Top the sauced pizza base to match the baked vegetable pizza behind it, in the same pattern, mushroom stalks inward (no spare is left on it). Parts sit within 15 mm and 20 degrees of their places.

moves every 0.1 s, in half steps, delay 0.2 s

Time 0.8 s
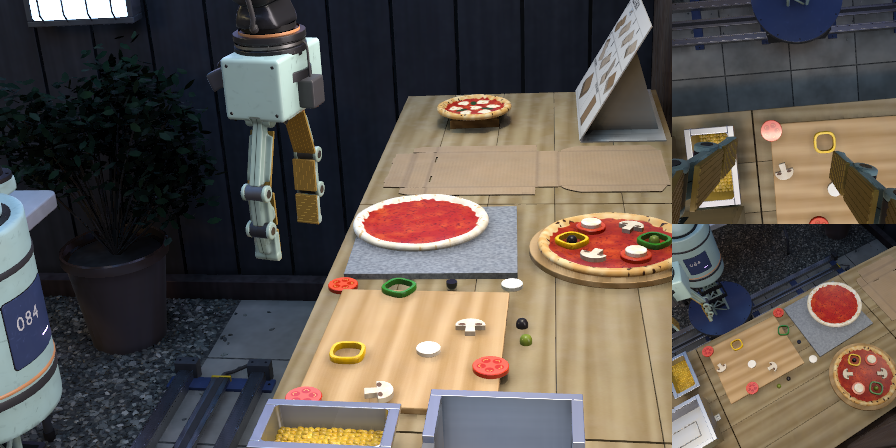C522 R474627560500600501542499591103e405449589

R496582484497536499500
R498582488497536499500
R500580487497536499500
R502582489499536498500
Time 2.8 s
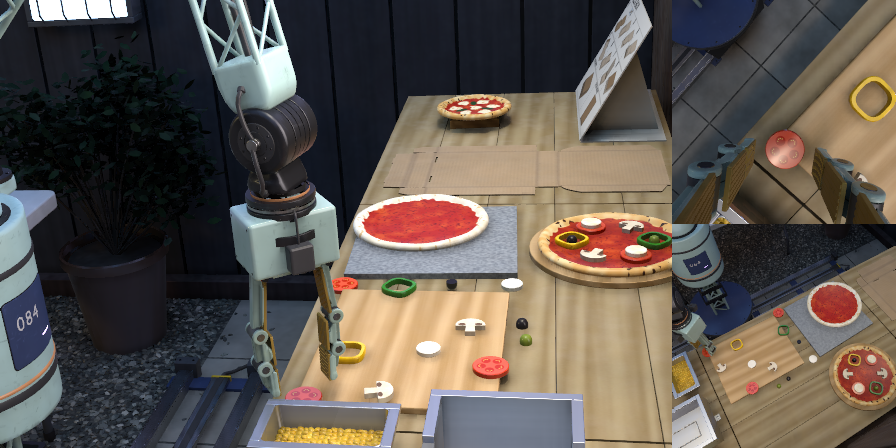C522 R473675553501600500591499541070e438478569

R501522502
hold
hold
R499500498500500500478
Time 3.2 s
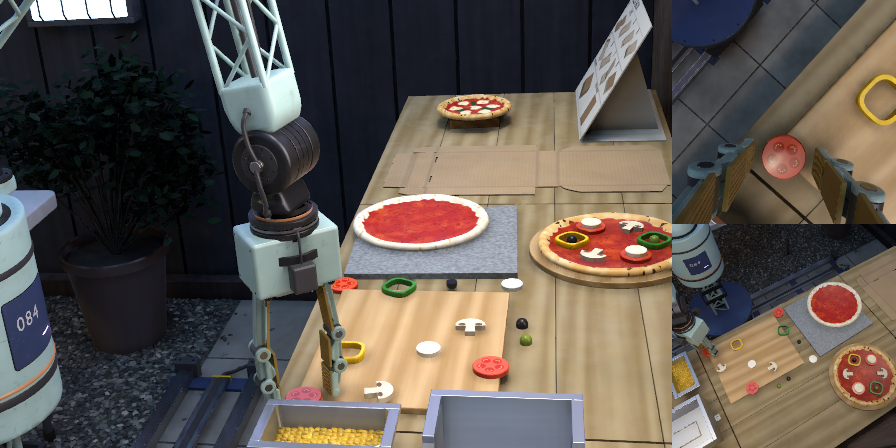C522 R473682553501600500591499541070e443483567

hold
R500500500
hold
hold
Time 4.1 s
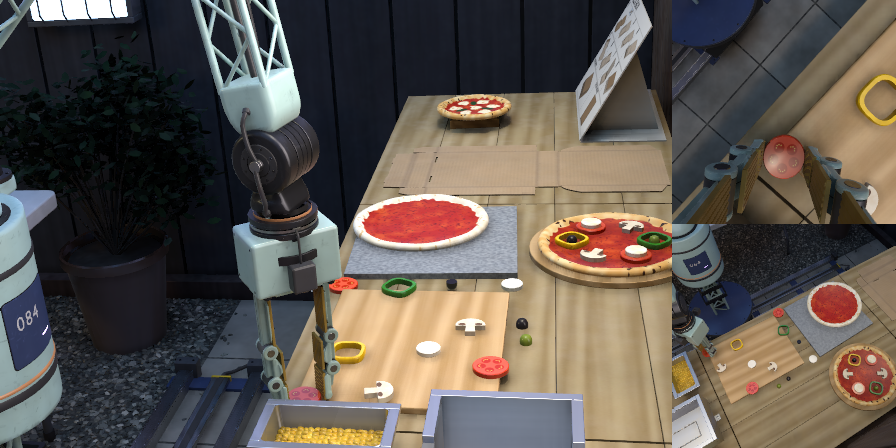C522 R473681553501600500591499541049e443483567

R500480500
R501472502
R501460508
R503454518
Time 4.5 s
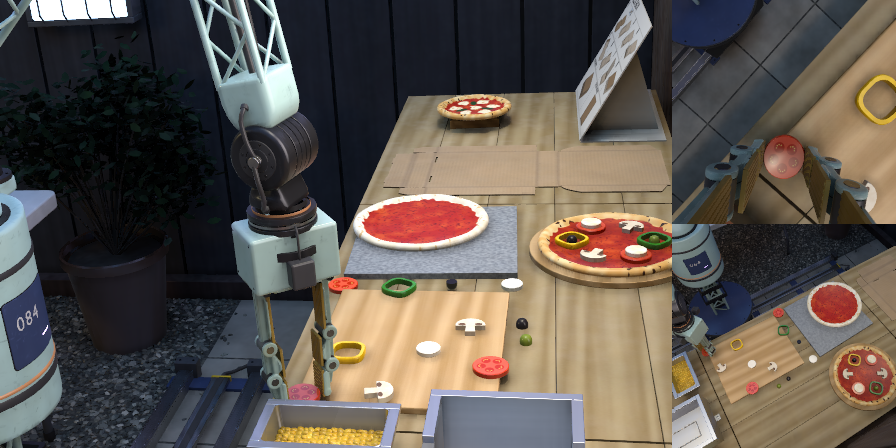C522 R473679553501600500591499541047e442482567

R509454535
R514458550
R517464568
R518466583
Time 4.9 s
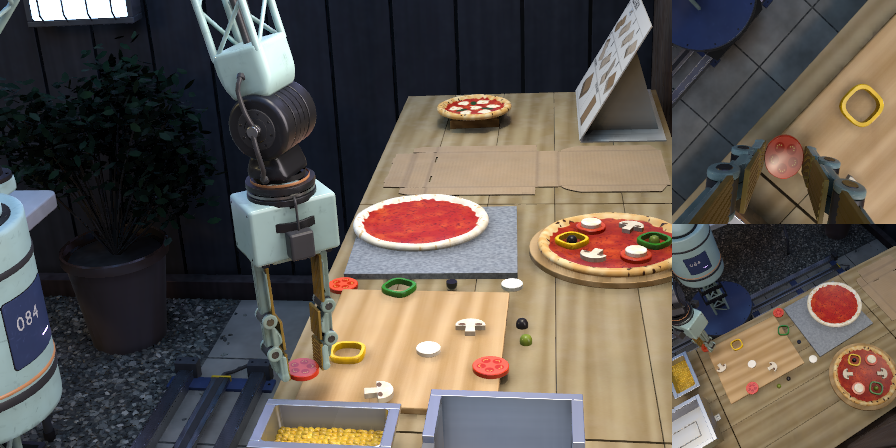C522 R474670557501600500591499541046e436475573

R525470595
R530474602
R532482608
R530488610
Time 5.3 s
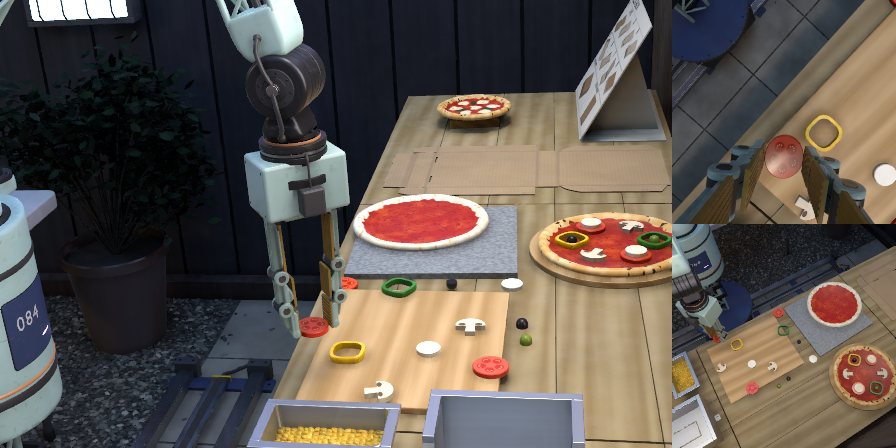C522 R478663574501600499591500541045e435469588

R527490612
R524490611
R525492608
R531494606
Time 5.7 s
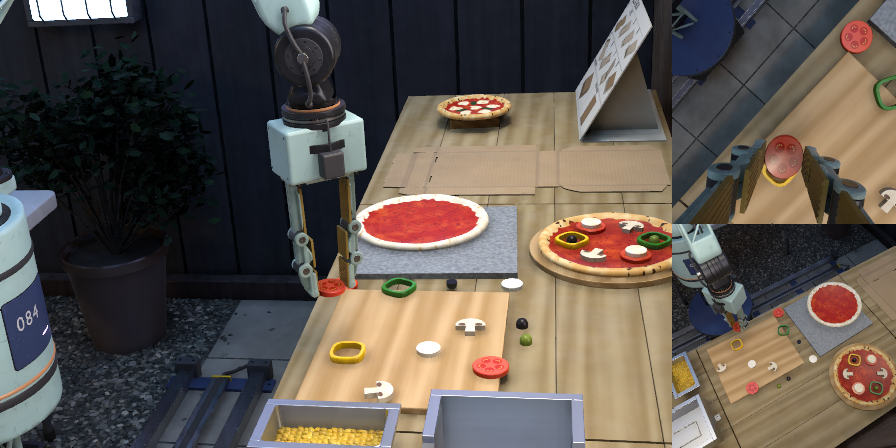C522 R484659597500600498591500541045e436467605

R535494606
R535494606
R533498605
R530504608
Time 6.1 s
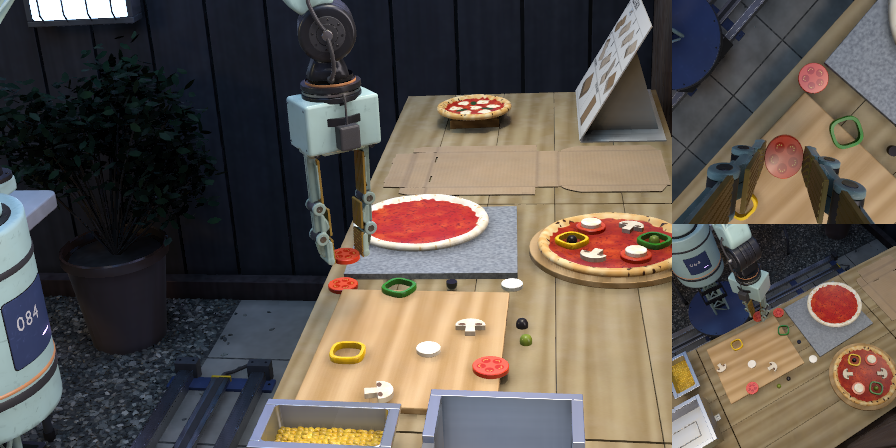C522 R490657620500600498591500541045e438467620

R530508608
R529510607
R527510607
R525506608
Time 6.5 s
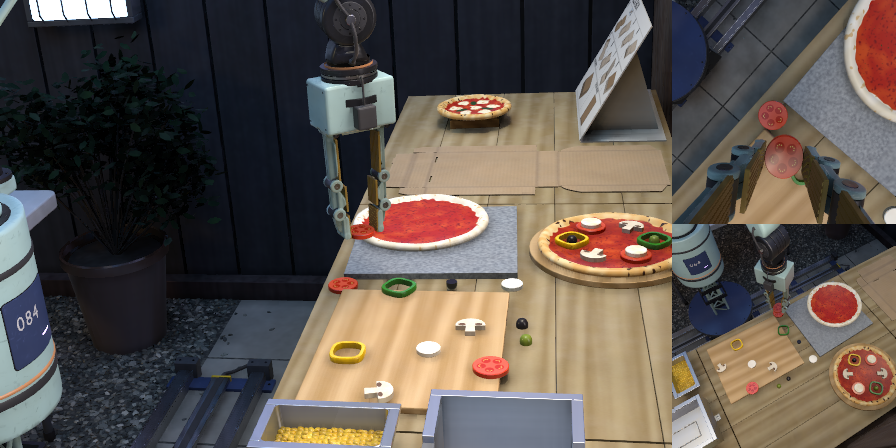C522 R497658643500600498591501541045e440470635

R527508607
R528512605
R531512606
R530510608
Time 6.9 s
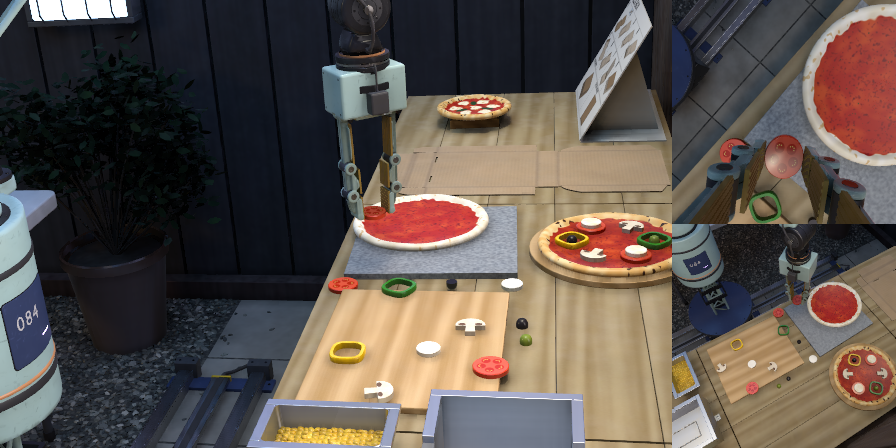C522 R502659666500600498591501541045e442475649

R532510610
R531512606
R529516600
R528520592
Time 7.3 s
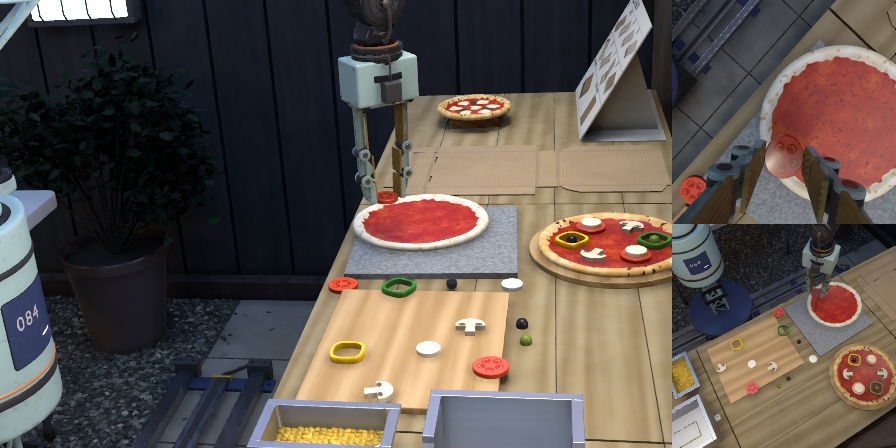C522 R509661689500600498591501541045e444482663

R524524581
R522528571
R520530559
R516530543
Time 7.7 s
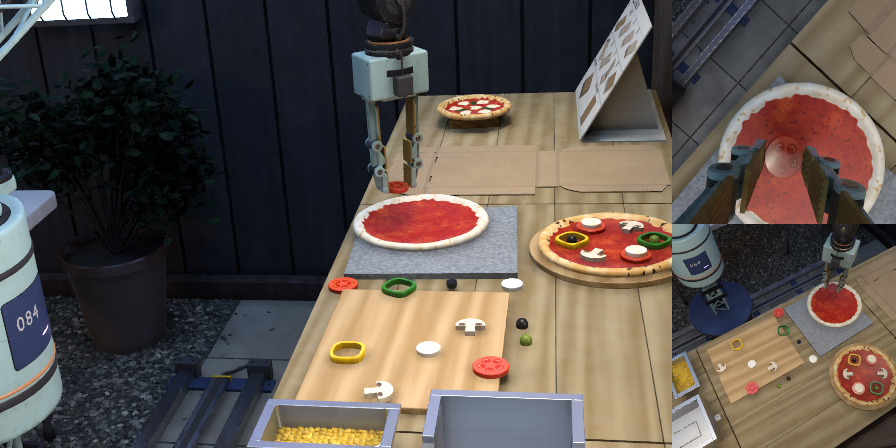C522 R514665708500600498591501541045e447490675

R509530529
R504530516
R502524506
R502514499
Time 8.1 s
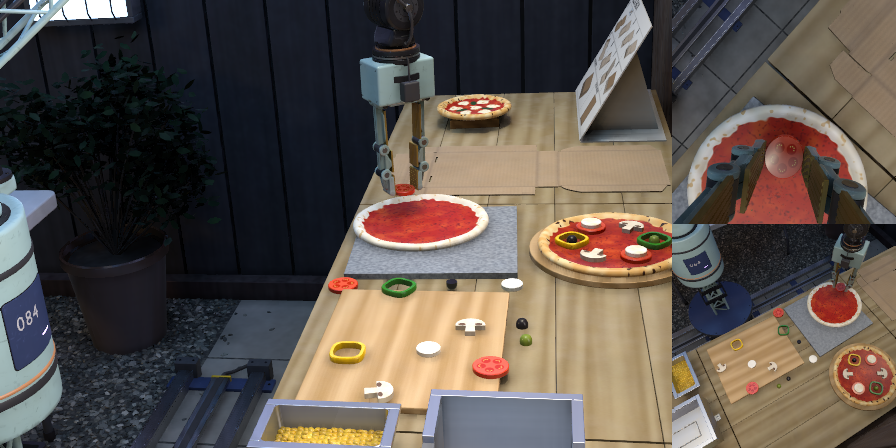C522 R517671718500600499591501541045e450498682

R502506499
hold
hold
hold
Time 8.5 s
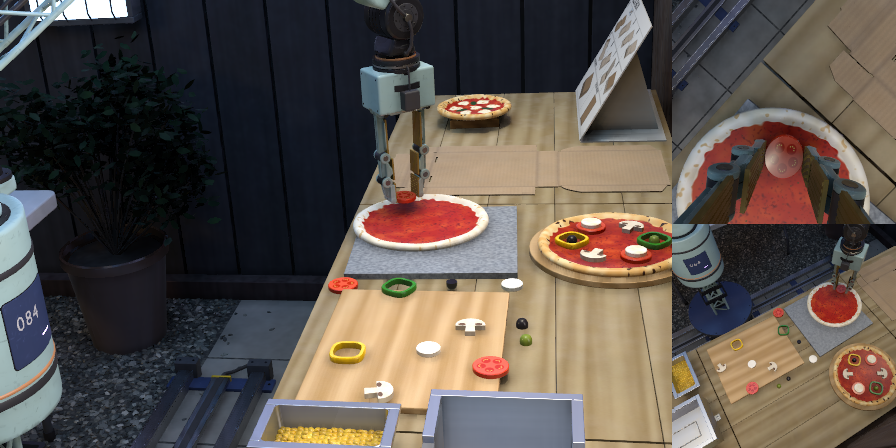C522 R518675719500600500591500541045e451500683

R503506497
R505512496
R504520499
R502520499
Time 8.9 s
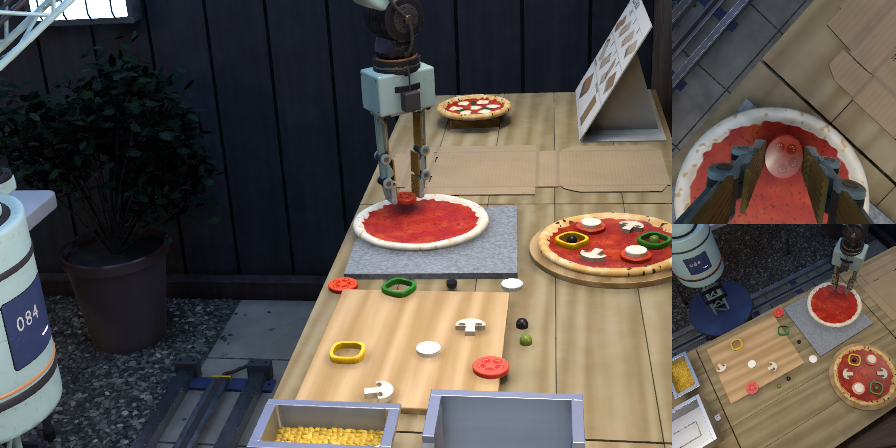C522 R518675719501600500591499541045e451500682

R500520500
R500514500500500500521
R500508500
hold
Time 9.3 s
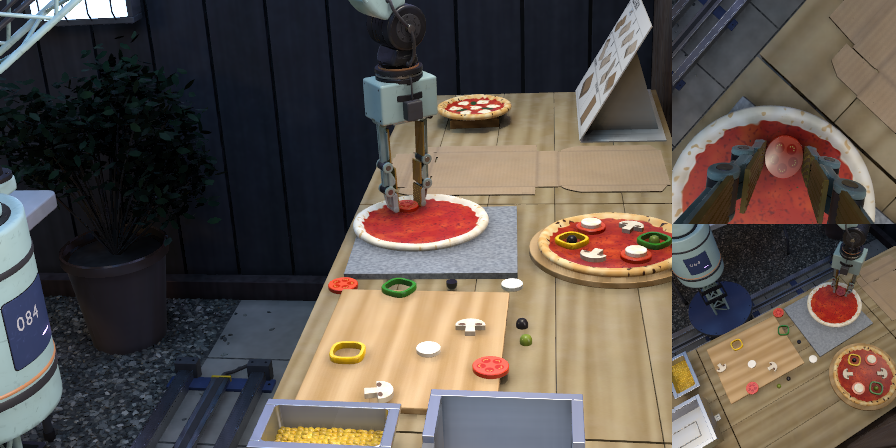C522 R518680719500600500591500541045e453503683

hold
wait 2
R500496500
R500488500
R502478499
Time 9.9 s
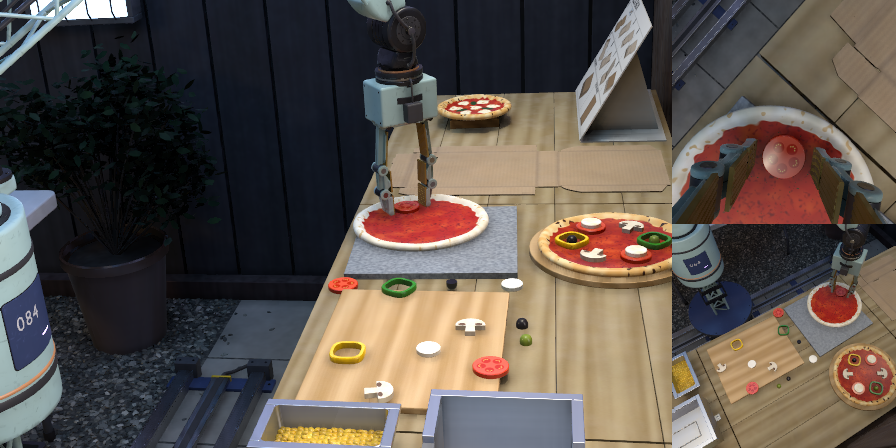C522 R519680719500600500591500541067e454503683

R503468497
R503458486
R503452473
R506454453
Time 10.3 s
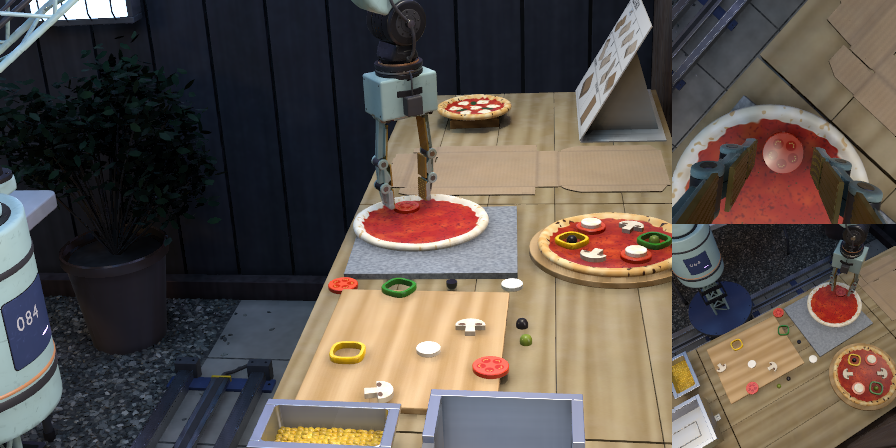C522 R519676718501600500591499541067e452501682

R510460434
R512468412
R514472399
R513478393
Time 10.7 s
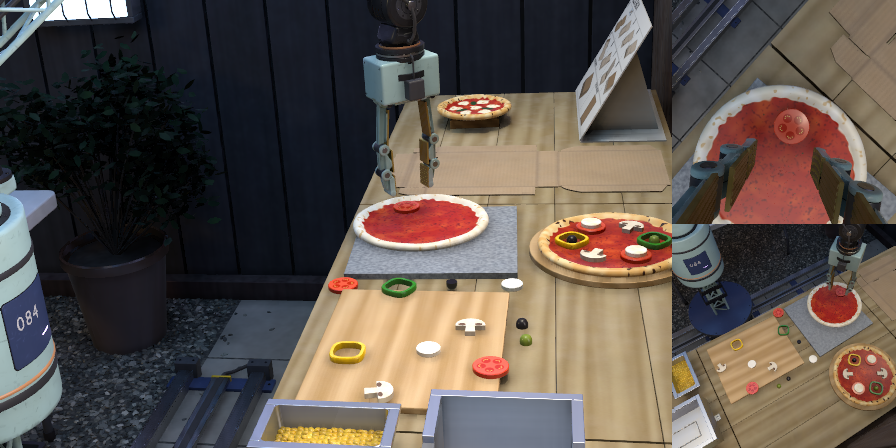C522 R520666709501600500591499541067e450493674

R515482392
R513488391
R513494391
R514494390
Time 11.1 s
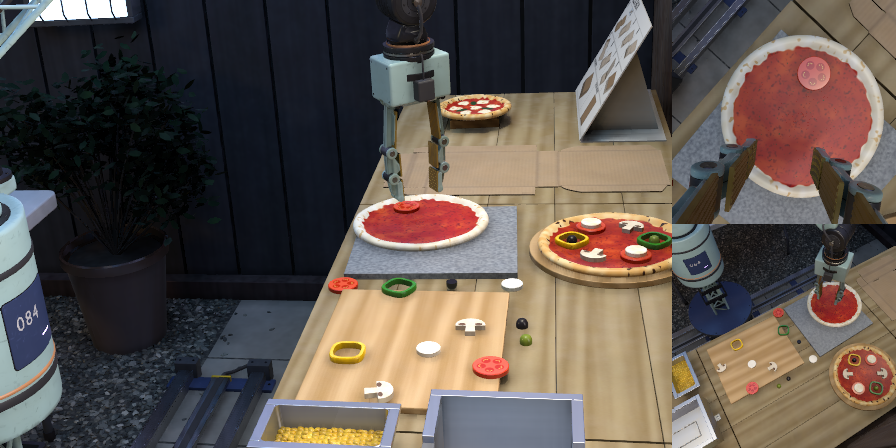C522 R523661687501600501591499541067e450487660

R516494389
R516494389
R516494389
R516498387
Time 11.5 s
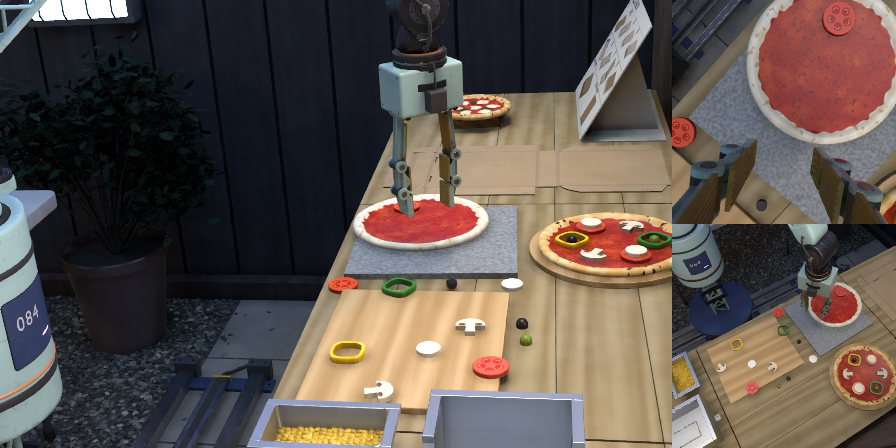C522 R526660663501600501591499541067e452484645

R516500387
R516506387
R514508388
R513510391
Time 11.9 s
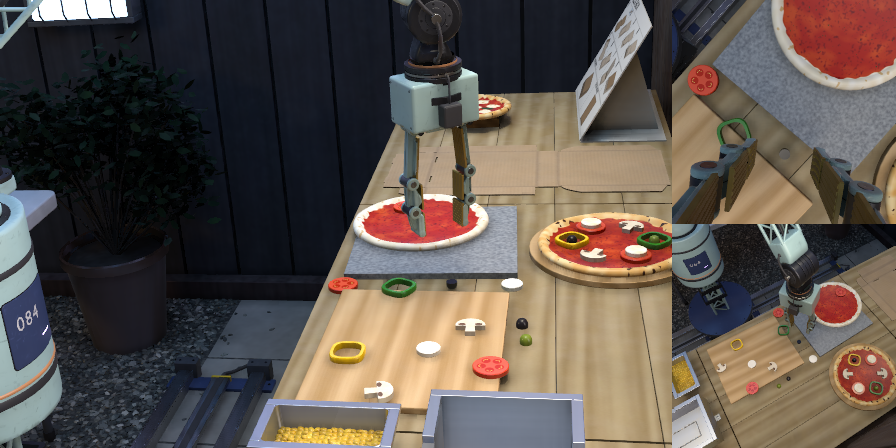C522 R529659639500600501591499541067e454484630

R512510395
R512508395
R514506394
R516504394
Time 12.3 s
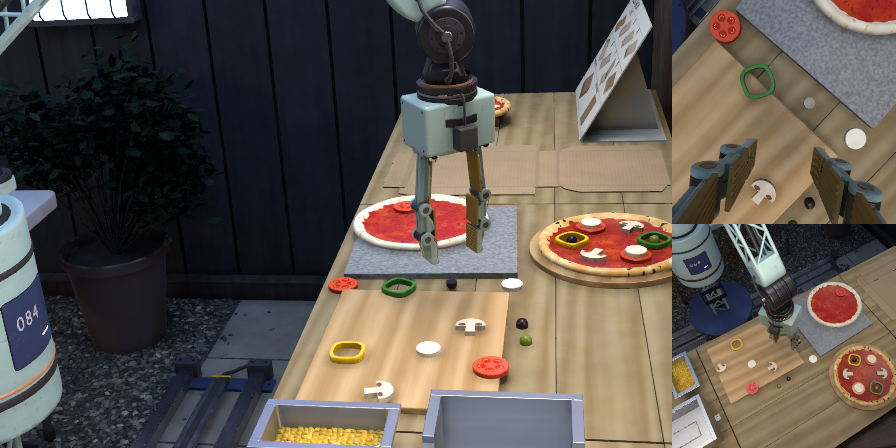C522 R532661615500600501591499541067e457486615

R514508394
R511514393
R510518396
R512522406
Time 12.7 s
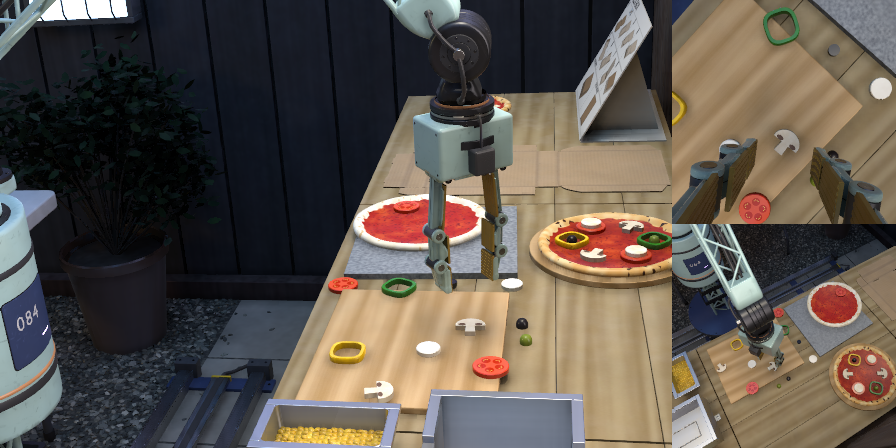C522 R535662595500600501591499541067e458489601

R513524420
R509528437
R505528451
R502532471
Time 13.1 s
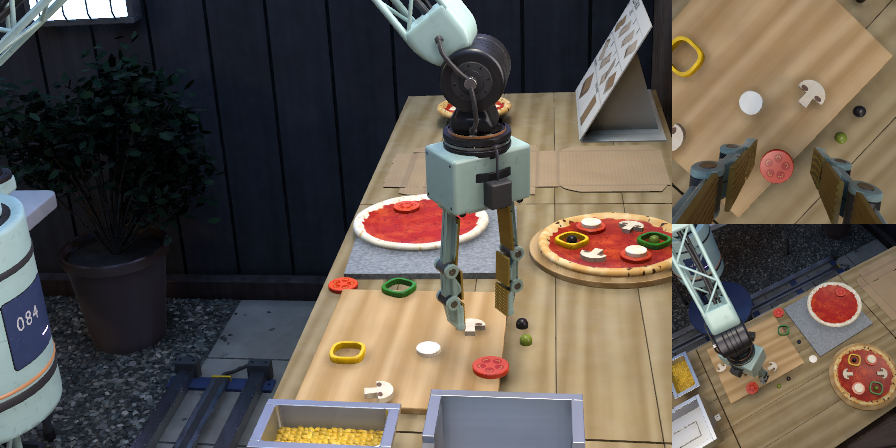C522 R538667572500600502591500541067e461495589

R503534484
R502524495
R504514499
R503506501
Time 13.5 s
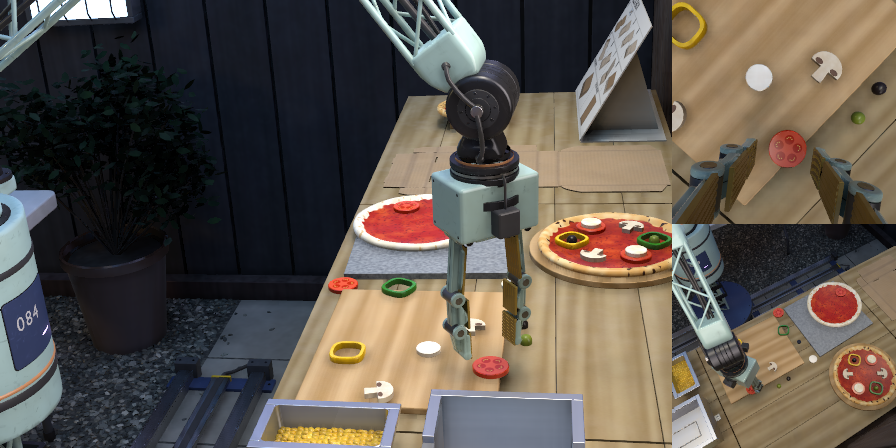C522 R538673564500600501591500541067e463500584

hold
hold
hold
R501508504
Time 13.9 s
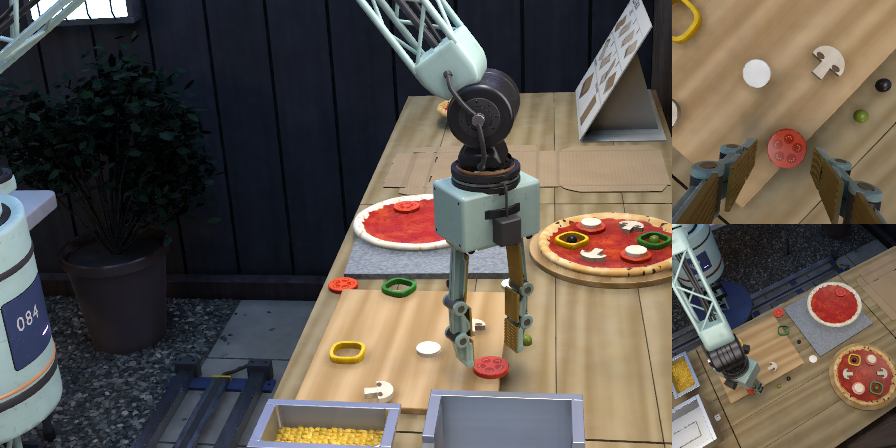C522 R539675564500600500591500541067e464501584

R502514506
R504522505
R504524505
R503524503
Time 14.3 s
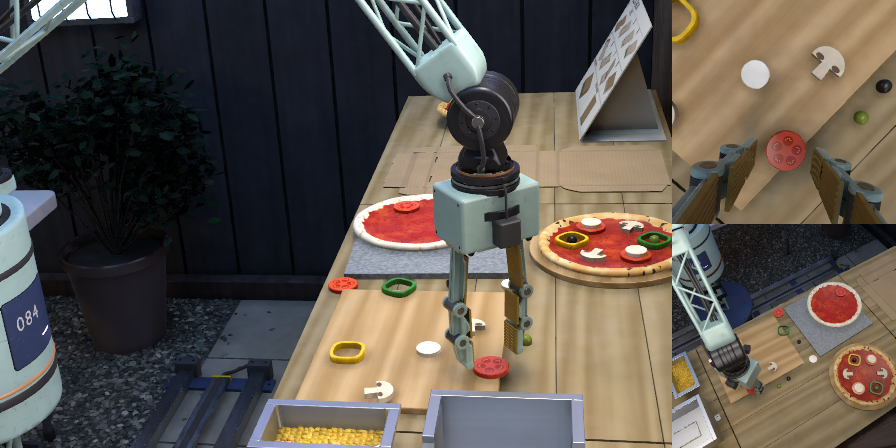C522 R539677565500600500591500541067e465502584

R501520502
hold
hold
hold
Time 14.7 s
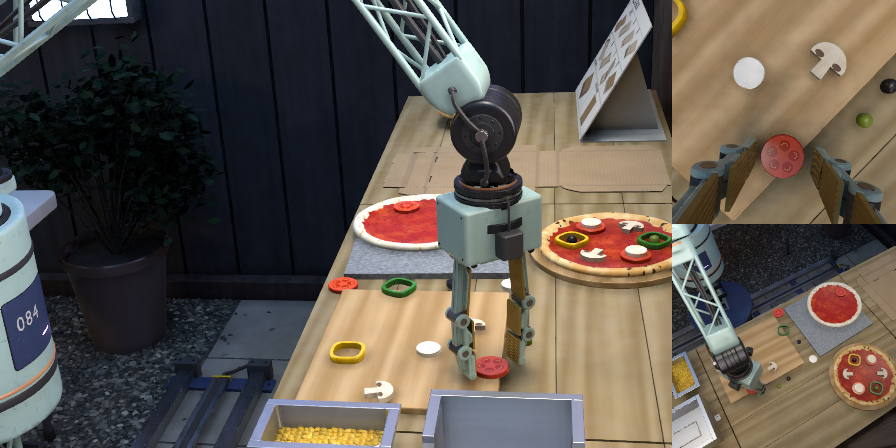C522 R540681565500600500591500541067e467506584

R500500500500500500481
hold
hold
hold
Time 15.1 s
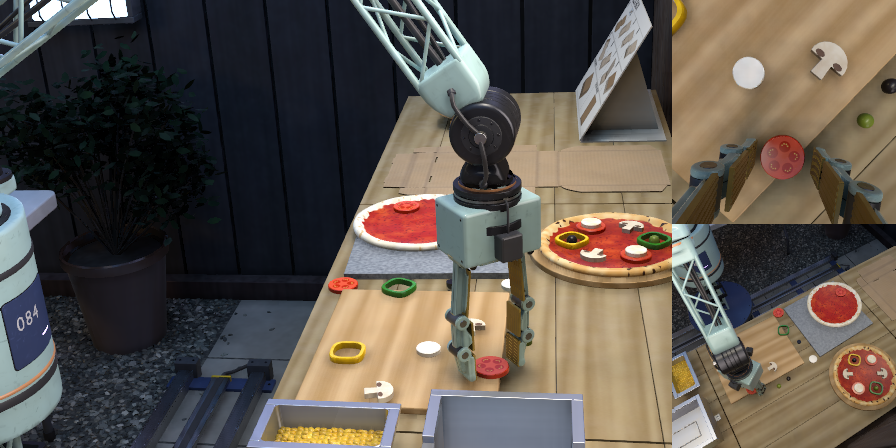C522 R540682566500600500591500541067e467506584

hold
hold
hold
hold
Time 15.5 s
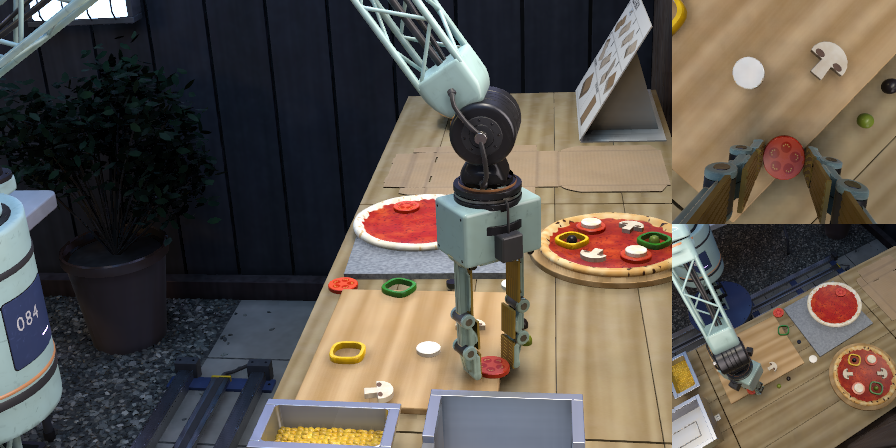C522 R540682566500600500591500541049e467506584

R500496500
R500490500
R499478503
R500468506
R500458513
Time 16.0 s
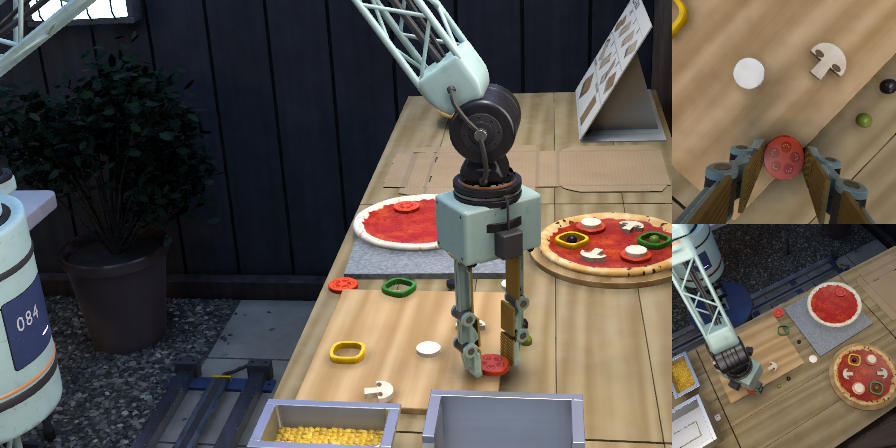C522 R540680566500600500591500541048e467505584

R502452523
R500450545
R495456566
R494464581
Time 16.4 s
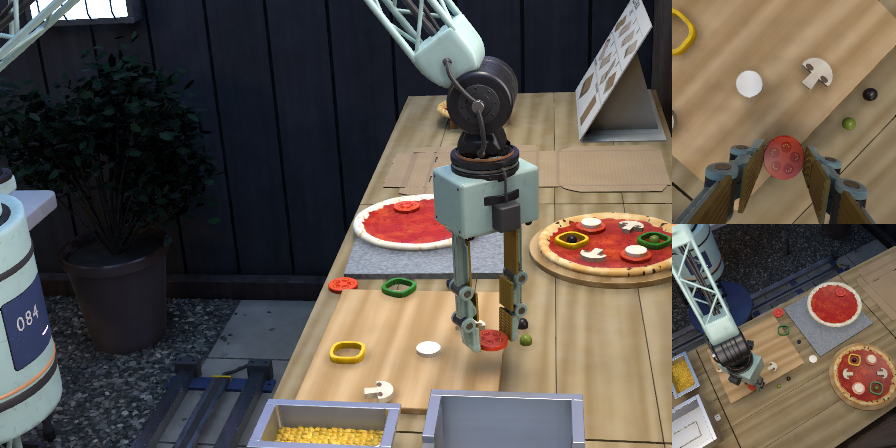C522 R540671569501600500591499541048e463499587

R495472589
R497480595
R494486598
R493486601
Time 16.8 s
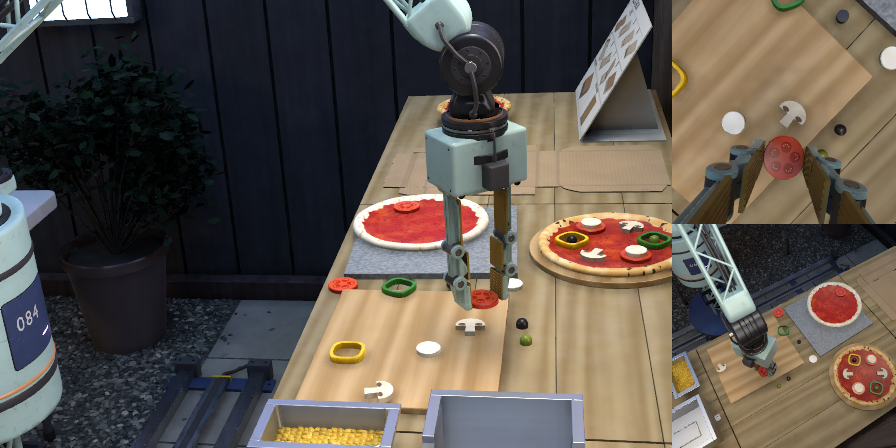C522 R539664587501600499591499541048e460492598

R493486603
R492488605
R490494606
R488494605
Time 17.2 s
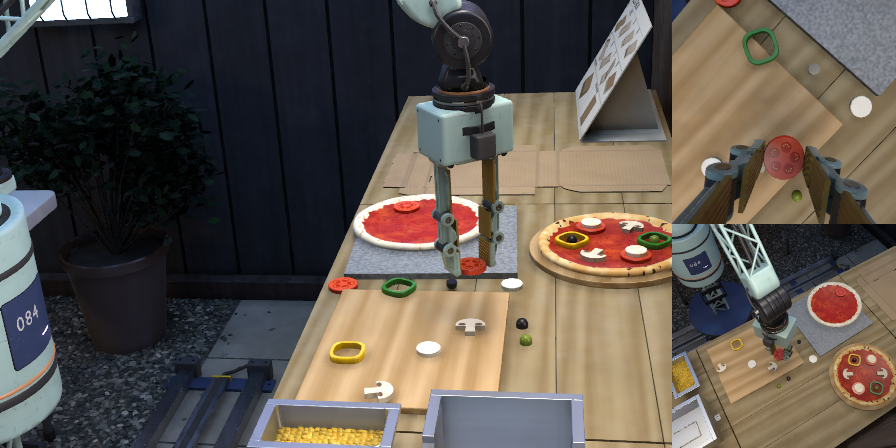C522 R537661609501600499591500541048e459488611

R488496605
R490502604
R492508603
R491506602
